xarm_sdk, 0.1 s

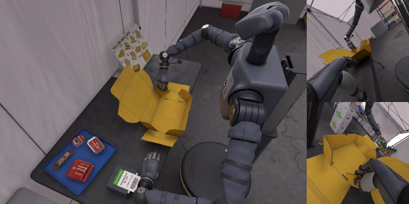R 462 -214 838, 5 14 -99, -22 97 12, 0, tips 16 40 124, 23 53 125, 3 52 125, -12 51 121, -27 50 109. L 390 328 823, 2 -47 -88, -4 88 -47, 96, tips 15 12 123, 21 -106 124, 4 -107 125, -13 -107 122, -28 -104 102. Base. Camera 272 733 1759, 19 -65 -73, -97 -25 -3
right.set_servo_cartesian([462.4, -214.5, 838.0, 172.9, 4.3, -167.8])
right.set_gripper_position(0)
right.move_thumb(16.2, 40.5, 123.6)
right.move_index(23.3, 52.8, 125.1)
right.move_middle(2.8, 51.7, 124.9)
right.move_ring(-12.1, 50.7, 121.3)
right.move_little(-27.4, 49.5, 108.6)
left.set_servo_cartesian([389.8, 327.9, 822.9, -151.9, -0.3, -177.6])
left.set_gripper_position(850)
left.move_thumb(15.4, 12.5, 122.9)
left.move_index(21.0, -106.3, 123.9)
left.move_middle(4.2, -106.8, 125.1)
left.move_ring(-12.6, -107.0, 121.7)
left.move_little(-27.8, -104.0, 102.4)
base.move(0.0, 0.0, 0.0)

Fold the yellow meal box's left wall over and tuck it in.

right.set_servo_cartesian([454.6, -213.8, 834.9, 174.8, 9.7, -168.6])
right.move_thumb(17.9, 68.7, 109.5)
right.move_index(19.4, 35.6, 116.9)
right.move_middle(4.4, 42.6, 120.1)
right.move_ring(-11.5, 46.9, 119.5)
right.move_little(-27.3, 49.9, 108.5)
left.set_servo_cartesian([389.9, 327.9, 822.9, -151.9, -0.3, -177.6])
left.move_thumb(14.9, 11.9, 122.5)
left.move_index(21.5, -106.0, 123.8)
left.move_middle(4.1, -106.6, 125.2)
left.move_ring(-12.6, -106.7, 121.9)
left.move_little(-28.1, -104.7, 101.7)
